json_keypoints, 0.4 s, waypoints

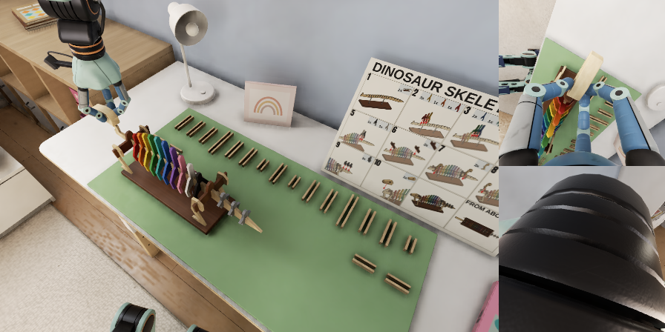R 466 212 168, -3 10 -99, 95 -32 -6, 12, tips 0 -22 146, 6 8 143, -6 8 143. Base. Camera 69 -253 600, 60 18 -78, 29 -96 0
{"arm": {"points": [469.6, 200.0, 287.8, 450.3, 217.0, 169.4, 481.1, 206.7, 167.4], "thumb": [0.0, -22.2, 146.4], "index": [6.3, 8.3, 142.9], "middle": [-5.7, 8.3, 143.4]}, "base": [0.0, 0.0, 0.000]}

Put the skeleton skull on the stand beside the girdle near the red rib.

{"arm": {"points": [470.2, 202.6, 284.9, 455.7, 214.5, 166.0, 474.7, 208.2, 164.7], "thumb": [0.0, -6.1, 139.3], "index": [-2.8, -1.4, 136.1], "middle": [4.7, -2.5, 135.0]}}
